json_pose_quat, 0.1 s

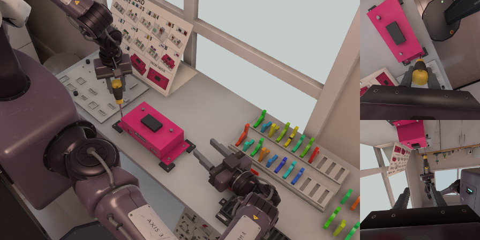R 374 -269 237, 14 99 -6, -99 14 4, 50. L 379 119 198, 0 0 -100, -85 53 1, 31. Base. Camera -76 -599 1038, 46 44 -77, 69 -73 0
{"right": {"position": [0.374, -0.269, 0.237], "rotation": [0.508, -0.465, 0.559, 0.463], "gripper": 0.050}, "left": {"position": [0.379, 0.119, 0.198], "rotation": [0.001, 0.487, -0.873, -0.003], "gripper": 0.031}, "base": [0.000, 0.000, 0.000]}

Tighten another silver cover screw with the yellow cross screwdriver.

{"left": {"position": [0.378, 0.120, 0.198], "rotation": [-0.002, 0.674, -0.739, -0.002], "gripper": 0.000}}
